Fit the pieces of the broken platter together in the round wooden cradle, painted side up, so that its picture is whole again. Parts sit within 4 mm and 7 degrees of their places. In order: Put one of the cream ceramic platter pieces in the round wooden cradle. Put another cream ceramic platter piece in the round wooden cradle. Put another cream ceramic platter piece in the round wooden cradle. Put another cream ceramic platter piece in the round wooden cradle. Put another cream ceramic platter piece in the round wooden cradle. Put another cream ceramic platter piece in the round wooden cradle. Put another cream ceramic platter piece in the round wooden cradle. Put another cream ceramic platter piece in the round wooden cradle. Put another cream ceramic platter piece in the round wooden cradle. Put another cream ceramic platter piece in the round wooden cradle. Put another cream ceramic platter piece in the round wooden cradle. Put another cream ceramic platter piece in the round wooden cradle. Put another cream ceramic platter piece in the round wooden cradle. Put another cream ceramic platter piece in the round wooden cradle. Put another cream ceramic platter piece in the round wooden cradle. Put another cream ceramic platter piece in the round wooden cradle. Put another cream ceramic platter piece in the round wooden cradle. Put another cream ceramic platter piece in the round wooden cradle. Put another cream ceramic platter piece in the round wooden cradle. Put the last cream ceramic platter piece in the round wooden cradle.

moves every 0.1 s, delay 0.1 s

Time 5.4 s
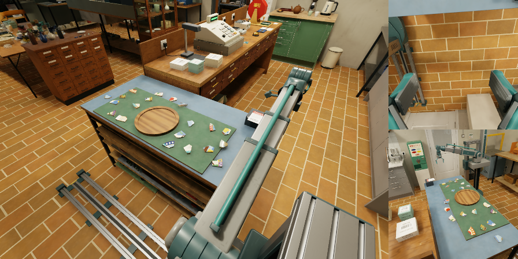C543 R603639408500600500558500581096e589589388

hold
R499499500500499500500
R497498501499497499500
R491495503498492497500
R483491506496484494500
R473486509495475489500
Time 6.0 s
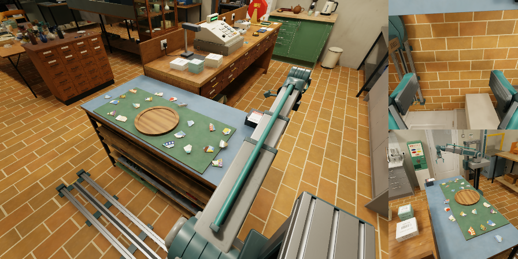C543 R601639408501600499555500583096e587589389

R464482513494467486500
R459478515495463483500
R457477516496461482500
R457477516499460481500
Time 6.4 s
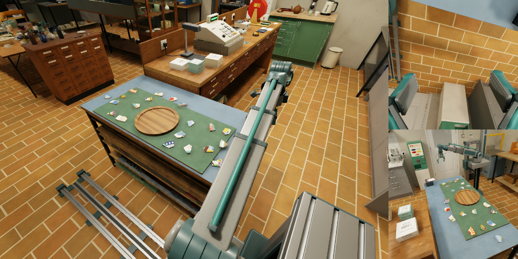C543 R591633412517599496524500597096e570585393

R457476517501459481500
R457476517503459481500
R456476517505460482500
R459478516506463484500
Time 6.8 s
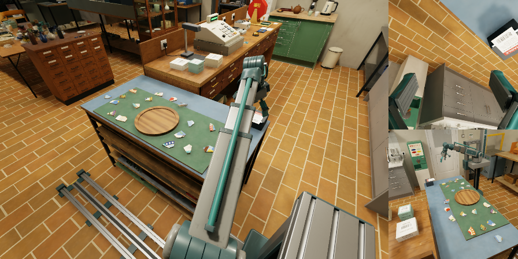C543 R576625418537592509477500597096e547582390

R464481514507467487500
R473486511506475490500
R483491507505484494500
R491496504
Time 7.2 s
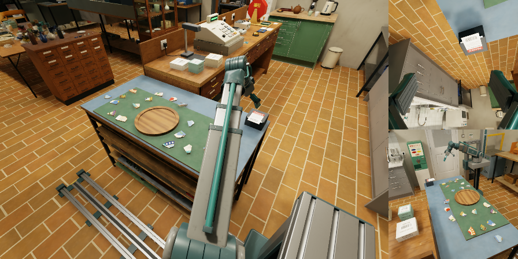C543 R564618423544584532441500580096e533581382

hold
hold
hold
hold
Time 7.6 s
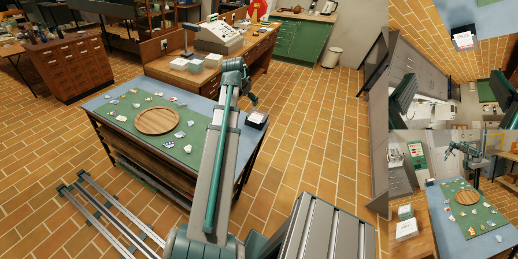C543 R561617424544582537435500576096e531581380

B503500500
B509500500
R499500501500499500500 B519500500
B529501500
B538501500
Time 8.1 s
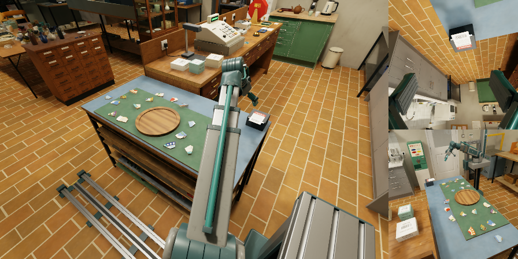C542 R558615428544582537436500577096e528578385

B546501499
B553502499
R499500500 B559502500
B564501500
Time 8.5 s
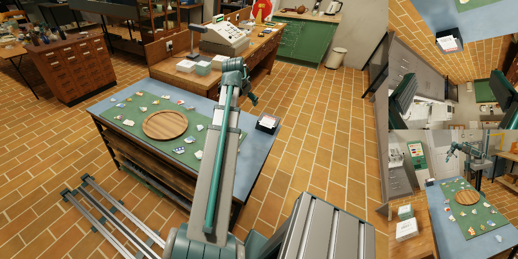C543 R557616427543582538435500576096e527580383

B567501500
B569502499
B570502499
B569502499
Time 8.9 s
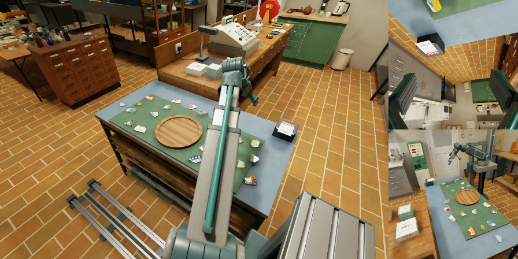C542 R558613434543582537435500576096e528576390

B567502500
B564501500
B559501500
B553502499
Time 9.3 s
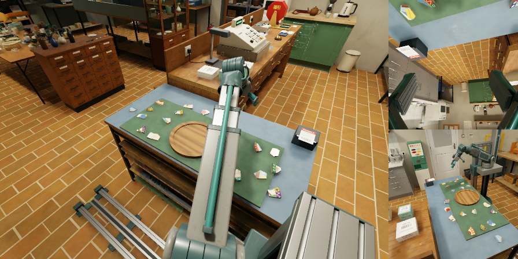C543 R560614428544582537435500576096e527577387

B546502499
B539501500
B530500500
B520501500
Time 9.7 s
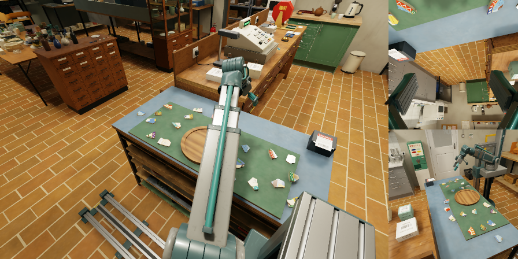C542 R553615427544582537436500577096e523579383

B511501500
hold
hold
hold
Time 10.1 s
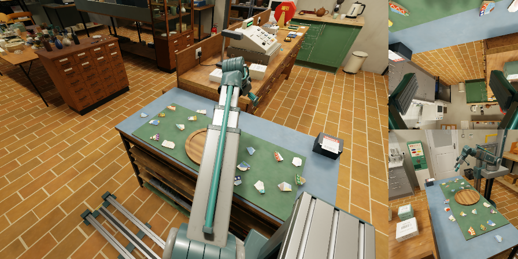C543 R561616428544582537435500576096e531579384

hold
hold
hold
hold
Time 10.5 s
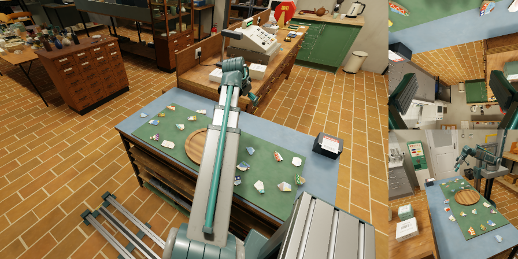C543 R560615428543582538435500576096e530578384

R497500502500499500500
R493499504500498500500
R481497511500496500500
R468496518500493500500
